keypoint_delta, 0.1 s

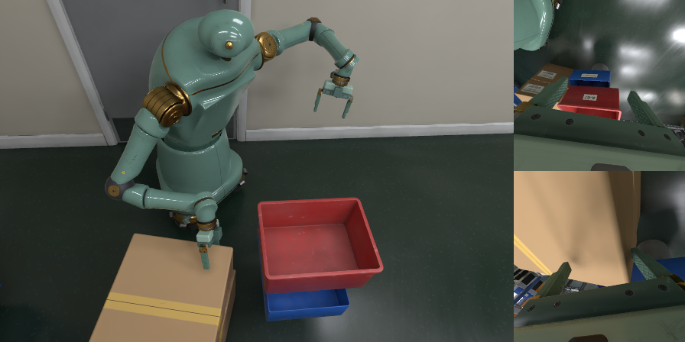R -101 1107 509, 12 88 -46, 21 43 88, 110. L 352 862 1041, -14 93 -33, 98 7 -21, 110. Camera 1582, 4 77 64, 100 -6 0

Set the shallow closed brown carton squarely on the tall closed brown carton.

R509500484491495497500500492 L500500499500500501500501500
